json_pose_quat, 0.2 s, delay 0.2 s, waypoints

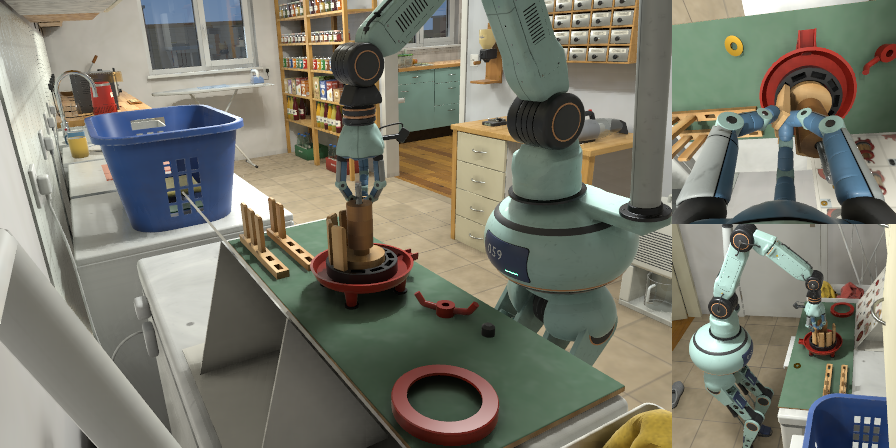R 421 14 171, -1 -2 -100, 50 87 -2, 4, tips 0 -14 146, 5 7 143, -6 6 143. Base. Camera 809 881 473, -33 -88 -34, -93 37 -6
{"arm": {"position": [0.421, 0.014, 0.171], "rotation": [0.003, -0.260, -0.966, 0.011], "gripper": 0.004, "thumb": [0.000, -0.014, 0.146], "index": [0.005, 0.007, 0.143], "middle": [-0.006, 0.006, 0.143]}, "base": [0.000, 0.000, 0.000]}

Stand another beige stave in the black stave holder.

{"arm": {"position": [0.422, 0.015, 0.167], "rotation": [0.006, -0.254, -0.967, 0.021], "gripper": 0.014, "thumb": [0.000, 0.009, 0.132], "index": [-0.016, -0.010, 0.125], "middle": [0.015, -0.009, 0.126]}}
